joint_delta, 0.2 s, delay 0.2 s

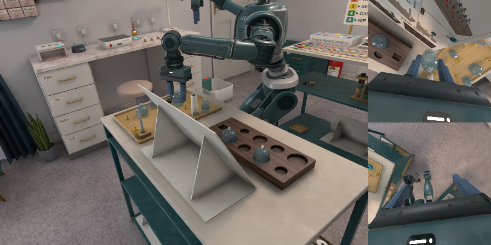R joints 113 51 -77 105 -66 115 -120, 389 -235 337, 0 0 -100, 0 -100 0, 110. L joints 93 87 -82 85 -91 101 -116, 378 571 180, 0 1 -100, 92 -40 0, 41. Torso joints 330. Base. Camera 185 1397 558, 18 -85 -50, -98 -16 -9

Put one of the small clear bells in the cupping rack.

L551652439568497490461489 B500500500
